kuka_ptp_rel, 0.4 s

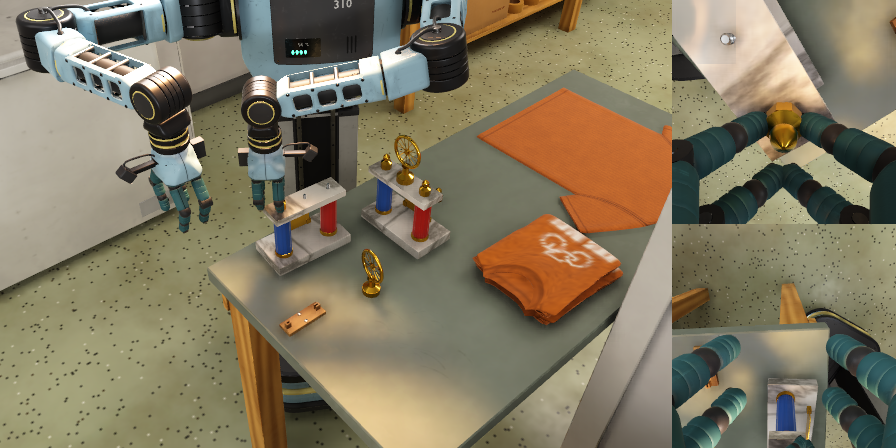R joints 102 67 -96 113 -84 92 16, 436 -282 240, 0 0 -100, -87 -49 0, 49, tips 19 -33 131, 19 33 131, -19 32 131, -19 -32 131. L joints 94 -9 -101 87 -86 79 89, 338 -135 156, -1 0 -100, 99 -11 -1, 15, tips 18 15 130, 19 -16 130, -19 -6 130, -19 4 131. Torso joints 754. Base. Camera 1320 -154 985, -73 11 -67, 15 99 0

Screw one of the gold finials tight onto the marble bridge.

R: PTP_REL {A1 -0.01, A2 -0.04, A3 0.00, A4 -0.06, A5 0.00, A6 0.00, A7 -0.02}
R: GRIP(49.9)
L: PTP_REL {A1 -0.10, A2 0.27, A3 0.21, A4 1.28, A5 -0.48, A6 0.17, A7 -14.43}
L: GRIP(0.2)
